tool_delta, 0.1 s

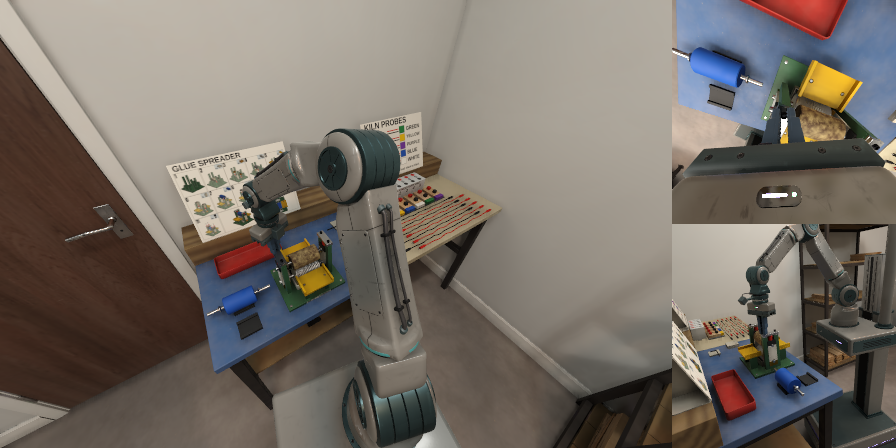R -200 551 500, 0 100 1, 53 -1 85, 9. Base. Camera 1542, 0 66 75, 100 0 0

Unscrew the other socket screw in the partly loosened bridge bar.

R498501500500500440491 B500500500
